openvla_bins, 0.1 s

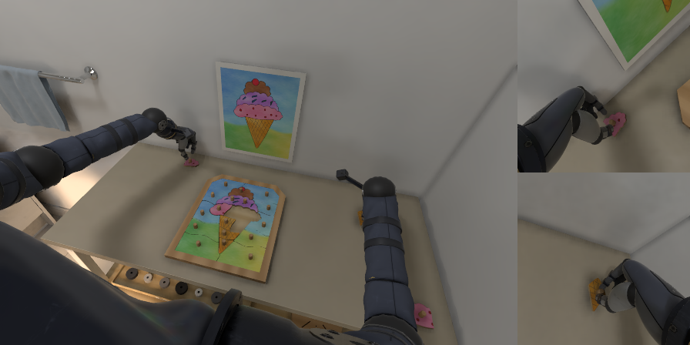R 334 130 790, -3 73 68, 70 -47 54, 1, tips 15 36 124, 16 58 126, 6 44 65, -10 41 59, -22 41 53. L -258 -70 950, -4 73 68, -41 61 -68, 11, tips 15 -28 124, 15 -66 126, 6 -43 74, -10 -40 66, -21 -39 59. Base. Camera 656, 4 -73 -68

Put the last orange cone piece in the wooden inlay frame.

128 124 124 128 128 128 0 128 128 128 128 128 128 128 128 128 128 128 128 128 128 128 128 128 128 128 128 128 30 128 128 128 128 128 128 128 128 128 128 128 128 128 128 128 128 128 128
